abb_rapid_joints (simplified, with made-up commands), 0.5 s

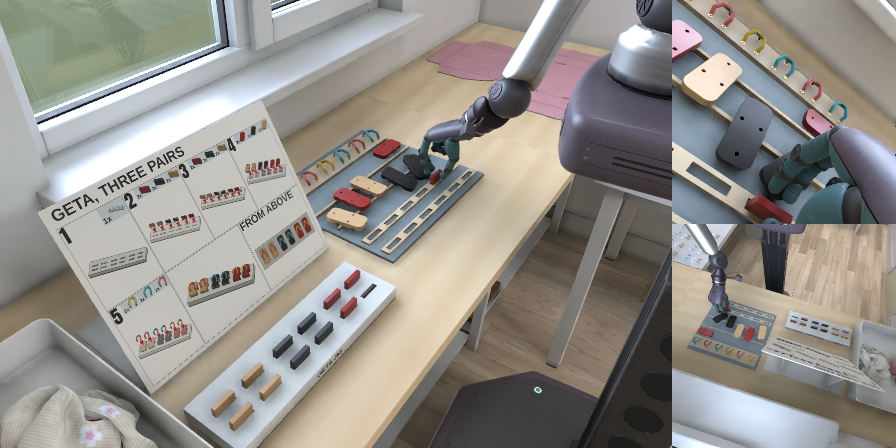R joints 65 82 25 113 -14 -36 -47, 418 -169 38, 5 -1 -100, 99 -10 5, 19, tips 15 30 125, 23 64 126, 6 64 125, -10 40 66, -22 39 59. Torso joints 863. Base. Camera 58 839 703, 41 -67 -61, -85 -52 0
MoveAbsJ [64.8,81.8,25.4,112.8,-14.4,-36.5,-47.0], v10, fine, tool0;
g_MoveTo 19.2;
Set_thumb [14.7,29.5,124.6];
Set_index [23.4,64.0,125.7];
Set_middle [5.7,63.5,125.2];
Set_ring [-9.7,40.3,66.0];
Set_little [-21.5,39.4,59.1];
Set_torso [863.1];
Set_base [0.0,0.0,0.0];

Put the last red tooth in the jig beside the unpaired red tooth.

MoveAbsJ [64.6,82.8,25.2,112.0,-14.7,-36.7,-47.0], v20, fine, tool0;
g_MoveTo 8.1;
Set_thumb [14.7,35.5,124.6];
Set_index [23.4,58.0,125.7];
Set_middle [6.7,58.5,125.2];
Set_ring [-9.7,40.3,66.1];
Set_little [-21.8,39.5,59.4];
